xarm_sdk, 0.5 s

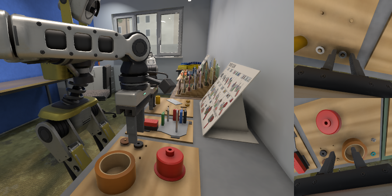R 410 -267 123, 0 0 -100, 1 -100 0, 44. L 321 191 20, 0 0 -100, 2 -100 0, 36. Base. Camera 542 -583 323, -29 91 -30, 95 30 -2
right.set_servo_cartesian([410.0, -267.5, 123.5, 179.9, 0.0, 0.6])
right.set_gripper_position(342)
left.set_servo_cartesian([321.1, 191.0, 20.5, 179.8, 0.0, 0.9])
left.set_gripper_position(280)
base.move(0.0, 0.0, 0.0)

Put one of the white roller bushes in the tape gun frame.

right.set_servo_cartesian([409.9, -267.5, 123.2, 179.9, 0.0, 0.6])
left.set_servo_cartesian([321.4, 191.3, 20.3, 179.8, -0.1, 0.9])
left.set_gripper_position(2)
